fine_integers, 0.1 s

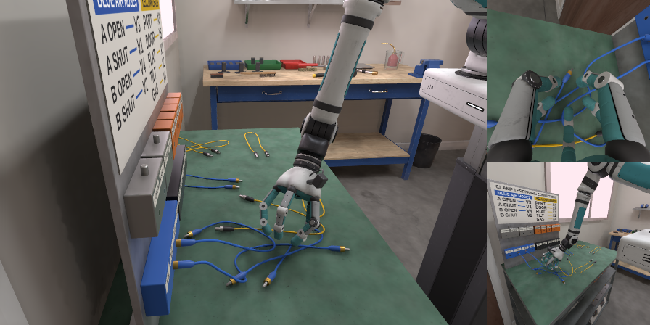R 577 259 80, 34 58 -74, 71 -68 -21, 50, tips 0 -33 147, 31 -10 146, 20 27 146, -20 27 147, -32 -10 147. Base. Camera 662 797 520, 0 -90 -45, -100 -1 1
57699,25913,8017,-24020,-9179,-7689,5005,0,-3307,14659,3145,-1039,14648,1952,2659,14632,-1951,2664,14673,-3150,-1039,14654,0,0,0

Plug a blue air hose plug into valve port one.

58068,26242,7875,-24631,-8658,-7512,4637,0,-2907,14659,2845,-939,14648,1752,2459,14632,-1751,2364,14673,-2850,-939,14654,8,0,-3
